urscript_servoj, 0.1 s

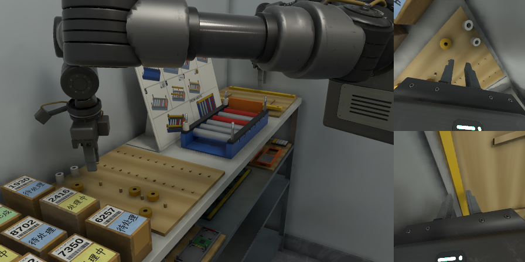R joints 101 21 -132 48 -67 29 -76, 677 -382 879, 2 -7 -100, -27 96 -7, 32. L joints 106 66 -114 93 -71 6 -11, 507 511 882, 13 -8 -99, 78 -61 15, 26. Torso joints 680. Camera -162 825 1247, 66 -64 -38, -70 -72 0
servoj([1.7594, 0.3593, -2.3122, 0.8293, -1.1764, 0.5079, -1.3270]) # right
rq_move(181) # right
servoj([1.8451, 1.1558, -1.9916, 1.6277, -1.2428, 0.1114, -0.1858]) # left
rq_move(195) # left
set_torso([0.680])

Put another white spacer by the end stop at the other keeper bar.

servoj([1.7582, 0.3577, -2.3138, 0.8254, -1.1759, 0.5103, -1.3285]) # right
servoj([1.8264, 1.1908, -1.9654, 1.6748, -1.1746, 0.0073, 0.1356]) # left
